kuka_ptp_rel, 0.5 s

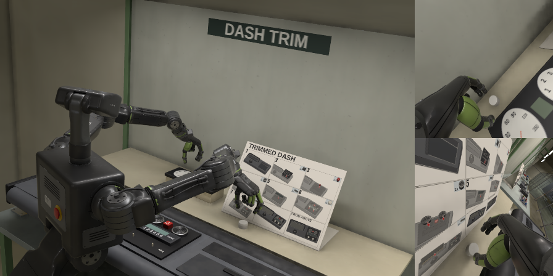R joints 104 10 -112 64 -104 92 -69, 622 -133 61, 0 0 -100, 50 -86 0, 52, tips 15 14 124, 23 80 125, 6 80 125, -10 40 66, -22 39 59. L joints 110 35 -124 60 99 -46 25, 686 307 83, 0 2 -100, -100 0 0, 52, tips 15 -13 124, 24 -79 125, 7 -81 125, -10 -40 66, -21 -39 60. Torso joints 367. Base. Camera -540 -1272 887, 60 73 -33, 79 -61 8

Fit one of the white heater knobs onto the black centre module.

R: PTP_REL {A1 0.04, A2 0.04, A3 0.01, A4 0.12, A5 0.00, A6 0.03, A7 0.07}
R: GRIP(51.9)
L: PTP_REL {A1 -8.21, A2 -4.55, A3 4.52, A4 -13.17, A5 4.10, A6 1.02, A7 -9.20}
L: GRIP(52.0)
